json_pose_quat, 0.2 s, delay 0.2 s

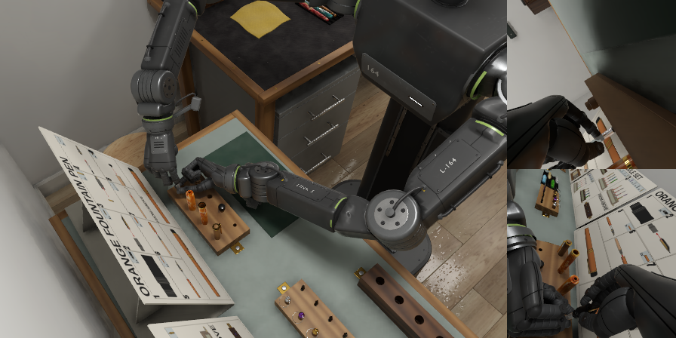R 569 -202 103, -7 -3 -100, 61 79 -7, 5, tips 13 30 104, 20 49 105, 5 48 104, -8 33 51, -17 33 46. L 563 -198 52, 94 -25 -24, 26 97 0, 0, tips 13 -32 104, 17 -47 106, 5 -36 55, -8 -34 49, -18 -33 44. Base. Camera 791 344 917, -37 -45 -81, -78 63 0
{"right": {"position": [0.569, -0.202, 0.103], "rotation": [0.030, -0.323, -0.946, 0.026], "gripper": 0.005, "thumb": [0.013, 0.030, 0.104], "index": [0.020, 0.049, 0.105], "middle": [0.005, 0.048, 0.104], "ring": [-0.008, 0.033, 0.051], "little": [-0.017, 0.033, 0.046]}, "left": {"position": [0.563, -0.198, 0.052], "rotation": [0.612, 0.101, 0.780, -0.081], "gripper": 0.000, "thumb": [0.013, -0.032, 0.104], "index": [0.017, -0.047, 0.106], "middle": [0.005, -0.036, 0.055], "ring": [-0.008, -0.034, 0.049], "little": [-0.018, -0.033, 0.044]}, "base": [0.000, 0.000, 0.000]}

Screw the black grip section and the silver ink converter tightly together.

{"right": {"position": [0.570, -0.199, 0.104], "rotation": [0.024, -0.713, -0.701, 0.026], "gripper": 0.000, "thumb": [0.014, 0.039, 0.101], "index": [0.018, 0.043, 0.103], "middle": [0.005, 0.045, 0.103], "ring": [-0.008, 0.033, 0.049], "little": [-0.017, 0.033, 0.044]}, "left": {"position": [0.565, -0.197, 0.051], "rotation": [0.611, 0.101, 0.781, -0.081], "thumb": [0.015, -0.041, 0.101], "index": [0.015, -0.037, 0.101], "middle": [0.005, -0.037, 0.053], "ring": [-0.008, -0.035, 0.048], "little": [-0.017, -0.033, 0.044]}}
